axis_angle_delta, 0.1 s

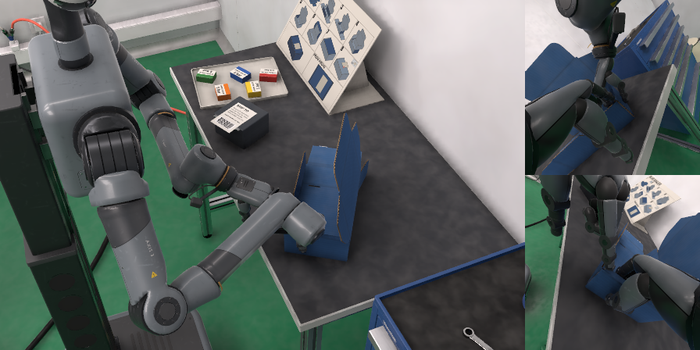R 458 -217 36, 0 0 -100, 53 85 0, 4, tips 16 38 122, 25 59 124, 6 59 124, -14 59 120. L 390 -151 77, 32 -17 -93, -73 58 -35, 68, tips 17 13 122, 28 -99 126, 6 -44 75, -13 -40 67. Base. Camera 51 -1138 1271, 22 67 -70, 94 -33 -2

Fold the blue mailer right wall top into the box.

right position: 0.1 -0.1 -0.5; rotation: -0.24 0.80 -0.55 0.5; gripper: 0.0; thumb: 0.3 1.5 -0.5; index: 0.0 -0.8 -0.3; middle: 0.0 -0.4 -0.2; ring: 0.0 -0.2 0.0
left position: 0.3 0.4 0.0; rotation: 0.71 0.58 0.39 1.1; gripper: 6.3; thumb: 0.0 0.0 0.0; index: -0.1 0.9 0.2; middle: 0.0 0.0 0.0; ring: 0.0 0.0 0.0
base: 0.0 0.0 0.0
